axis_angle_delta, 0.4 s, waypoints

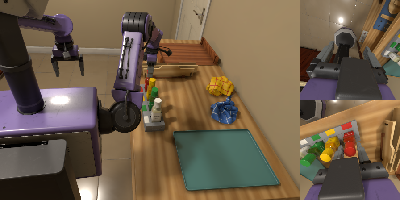R 540 -428 157, -1 0 -100, 99 -16 -1, 43. L 422 -41 249, 0 0 -100, 0 -100 0, 94. Base. Camera -415 -202 801, 74 -19 -65, -18 -98 8

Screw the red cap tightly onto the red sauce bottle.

right position: 0.0 0.0 0.1; rotation: 0.01 0.00 1.00 53.7; gripper: 2.6
left position: 0.0 0.0 0.0
base: 0.0 0.0 0.0
